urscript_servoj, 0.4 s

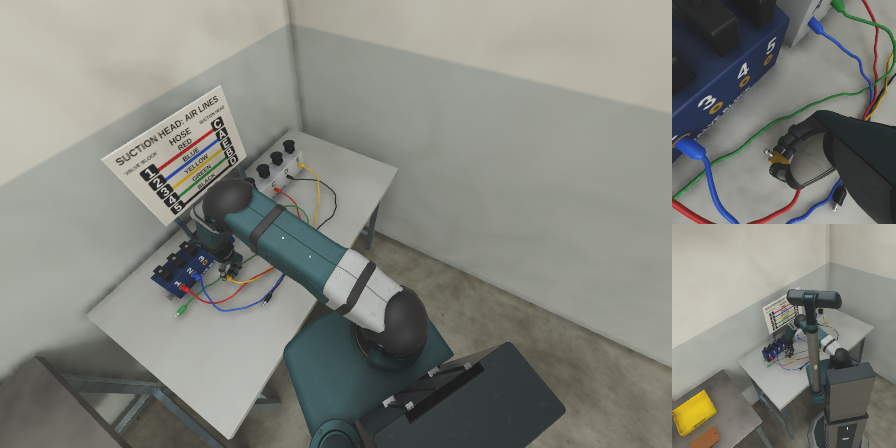R joints -32 66 84 27 91, 516 321 55, -29 53 -80, 43 -67 -60, 11, tips 15 35 123, 24 60 124, 7 61 124. Torso joints 815. Base. Head -27 56. Camera 4 140 935, 50 -26 -83, -46 -89 0
servoj([-0.5542, 1.1598, 1.4687, 0.4784, 1.5855])
rq_move(226)
set_thumb([0.015, 0.035, 0.123])
set_index([0.024, 0.060, 0.124])
set_middle([0.007, 0.061, 0.124])
set_torso([0.815])
set_base([0.000, 0.000, 0.0000])
set_head([-0.4754, 0.9702])

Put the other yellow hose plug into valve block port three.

servoj([-0.5561, 1.2908, 1.1480, 0.7251, 1.5908])
rq_move(255)
set_thumb([0.017, 0.059, 0.113])
set_index([0.022, 0.048, 0.119])
set_middle([0.006, 0.048, 0.118])
set_base([0.000, 0.000, 0.0002])
